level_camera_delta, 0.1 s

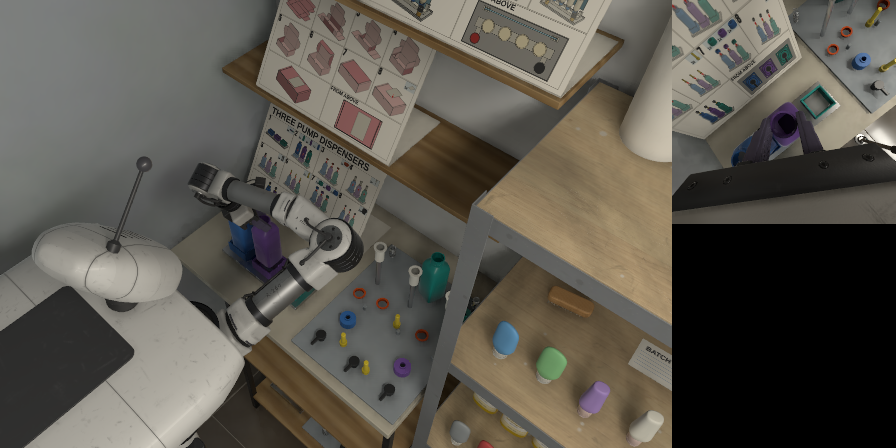R -190 1211 995, 47 86 18, 36 0 -93, 33. Base. Camera 1423, 0 78 63, 100 1 0

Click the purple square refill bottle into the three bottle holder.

R499509500500500500467
